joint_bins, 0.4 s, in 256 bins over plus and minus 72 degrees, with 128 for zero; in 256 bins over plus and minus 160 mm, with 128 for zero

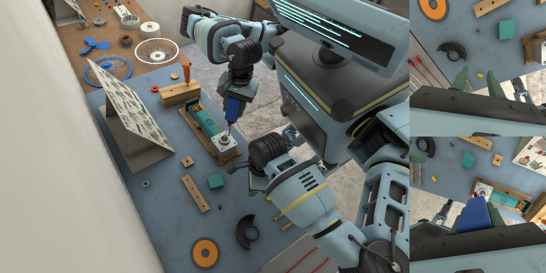R joints 125 27 -75 123 106 -99 58, 350 -67 278, 4 4 -100, 65 -76 0, 43. L joints 112 43 -83 127 -88 95 -124, 384 156 168, 0 0 -100, -47 -88 0, 42. Torso joints 422. Base. Camera 662 385 861, -25 -54 -81, -92 39 3

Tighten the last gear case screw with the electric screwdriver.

123 125 123 122 120 130 123 2 128 128 128 128 128 128 128 97 128 128 128 128
